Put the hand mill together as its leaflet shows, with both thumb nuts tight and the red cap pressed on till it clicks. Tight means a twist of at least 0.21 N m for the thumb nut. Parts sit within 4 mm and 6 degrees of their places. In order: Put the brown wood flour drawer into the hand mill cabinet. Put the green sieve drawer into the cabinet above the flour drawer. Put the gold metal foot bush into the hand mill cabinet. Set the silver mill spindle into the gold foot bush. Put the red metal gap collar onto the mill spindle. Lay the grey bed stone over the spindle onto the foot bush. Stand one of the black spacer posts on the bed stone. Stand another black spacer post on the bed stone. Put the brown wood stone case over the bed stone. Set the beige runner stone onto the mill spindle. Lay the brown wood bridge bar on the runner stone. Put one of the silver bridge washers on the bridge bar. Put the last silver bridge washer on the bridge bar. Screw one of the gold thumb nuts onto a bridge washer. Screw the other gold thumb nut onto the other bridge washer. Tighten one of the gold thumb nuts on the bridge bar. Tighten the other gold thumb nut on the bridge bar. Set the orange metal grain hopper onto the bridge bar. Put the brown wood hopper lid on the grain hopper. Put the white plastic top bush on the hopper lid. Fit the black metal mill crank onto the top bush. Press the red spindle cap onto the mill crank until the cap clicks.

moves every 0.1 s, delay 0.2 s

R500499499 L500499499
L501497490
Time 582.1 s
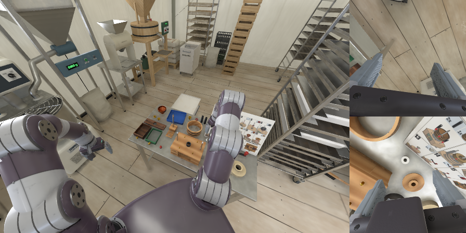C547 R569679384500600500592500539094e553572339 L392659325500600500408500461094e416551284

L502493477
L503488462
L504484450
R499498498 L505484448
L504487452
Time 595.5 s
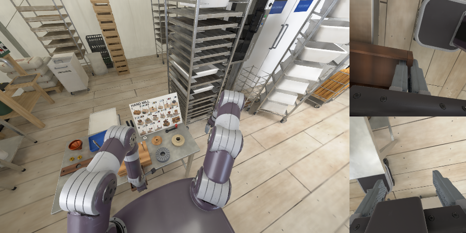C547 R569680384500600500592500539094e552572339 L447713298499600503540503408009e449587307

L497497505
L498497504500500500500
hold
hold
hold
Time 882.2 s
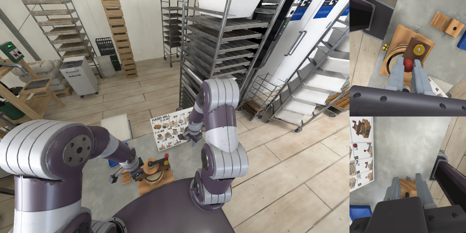C547 R524664348501600500568500427031e527545314 L451662303498600500440499580019e447542274

L517493514
L510506507
L504507503
hold
hold
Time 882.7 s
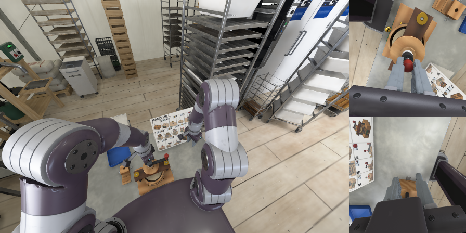C547 R524664348501600500568500427031e527545314 L463655313499600500440500580019e452542274

L500499498
hold
hold
hold
hold
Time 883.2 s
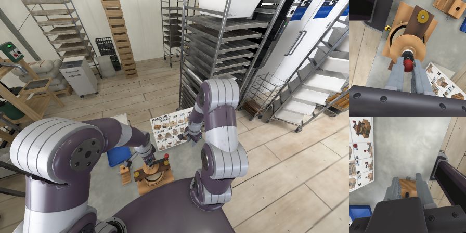C547 R524664348501600500568500427031e527545314 L463655314499600500440500580019e452542274

hold
L499499498
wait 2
L499500499
hold
L500501499
L501502500
L501503500
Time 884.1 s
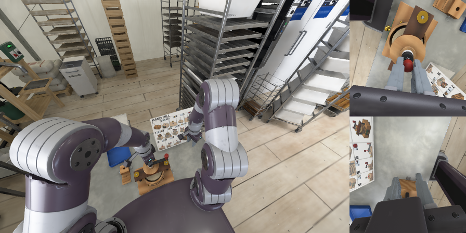C547 R524664348501600500568500427031e527545314 L463655314499600500440500580019e452542274

L501504499
L501505499
L501505499
L500504499
L500503499
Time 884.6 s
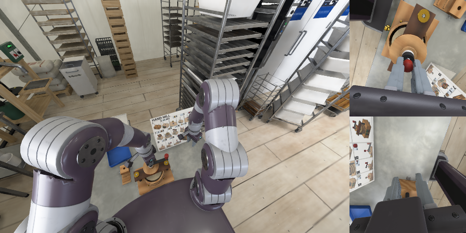C547 R524664348501600500568500427031e527545314 L464658314499600500440500580019e453543276

L500504499
L500506500
L500499499
L499496500
hold
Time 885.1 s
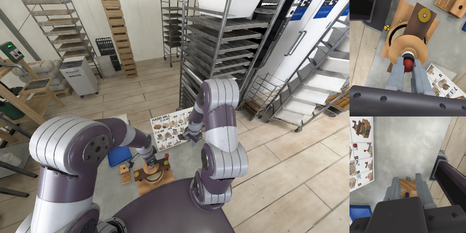C547 R524664348501600500568500427031e527545314 L464660314499600500440500580019e454544278

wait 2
L500499499
hold
L500498499
L500497499
hold
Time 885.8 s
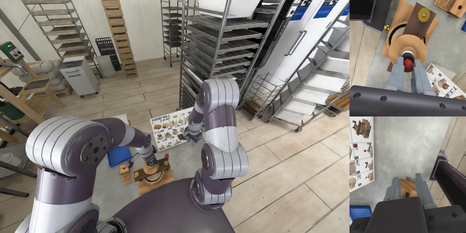C547 R524664348501600500568500427031e527545314 L464658314499600500440500580019e453543277

hold
L500501498
L500503498
L500504499
L499506499
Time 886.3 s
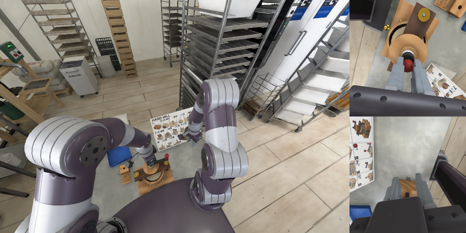C547 R524664348501600500568500427031e527545314 L464658314499600500440500580019e453543276

L499508498
L500506498
L500504498
L500499499
hold
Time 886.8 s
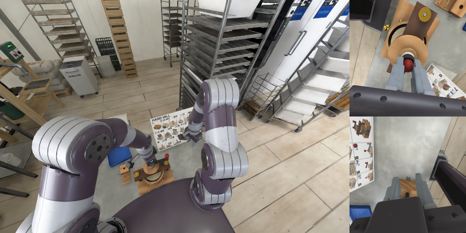C547 R524664348501600500568500427031e527545314 L464661314499600500440500580019e454545278

hold
hold
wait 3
L499498498
L499497498
L500498498
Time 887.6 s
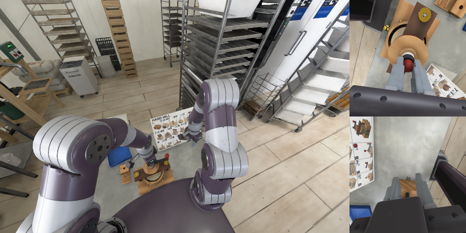C547 R524664348501600500568500427031e527545314 L464660314499600500440500580019e454544278

L500501499
L500504499
L500505499
L500506498
L499499499
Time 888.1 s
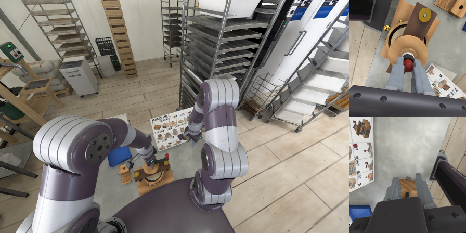C547 R524664348501600500568500427031e527546314 L464661314499600500440500580019e454545278

hold
hold
hold
hold
hold
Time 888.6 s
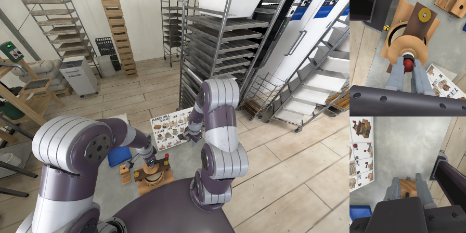C547 R524664348501600500568500427031e527545314 L464660314499600500440500580019e454544278

hold
L500498499
L501497499
L502497500
L502499500
L501502500
L500504499
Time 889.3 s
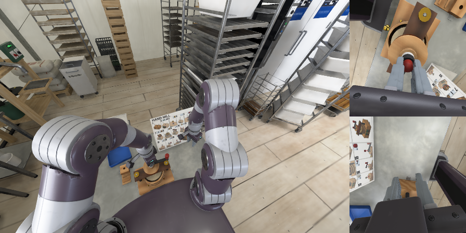C547 R524664348501600500568500427031e527545314 L464660314499600500440500580019e454544278

L500505498
L500507498
L500499499
hold
L499500500
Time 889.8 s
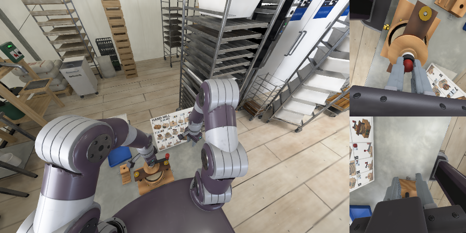C547 R524664348501600500568500427031e527546314 L464661315499600500440499580019e454545279

hold
hold
hold
L498499498
L497499497
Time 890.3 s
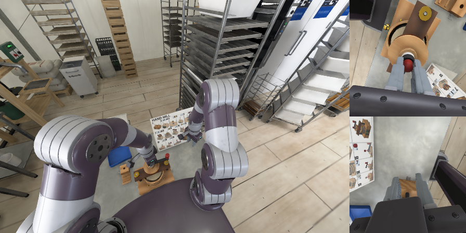C547 R524664348501600500568500427031e527545314 L464660315500600500440500580019e454545278

L496498497
L496498496
L497498497
L498498498
hold
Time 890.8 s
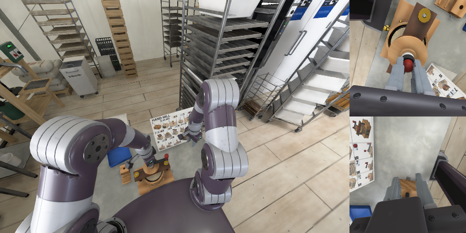C547 R524664348501600500568500427031e527545314 L463660314500600500440500580019e453544277

hold
L499499498
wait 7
L499499499500500500517
hold
hold
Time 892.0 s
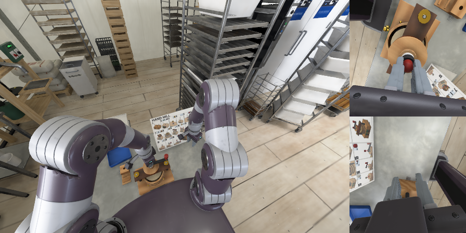C547 R524664348501600500568500427031e526545314 L463660314500600500440500580024e453544277

hold
L500497498
L500486498
L496479497
L485486494
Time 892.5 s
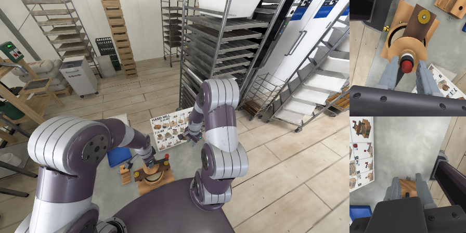C547 R524664348501600500568500427031e527545314 L463658314500600500440500580036e453543276

L471497490500499500500
L453505486500498500500
L439508482500497500500
L433509480500496500500
L430509479500496501500
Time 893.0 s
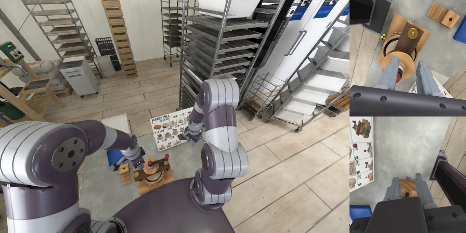C547 R524664348501600500568500427031e527545314 L444656308501600500438500579036e443540271

L430510479500496502500
L432511479499497502500
L437510480499497502500
L444509482
L457507485500499502500
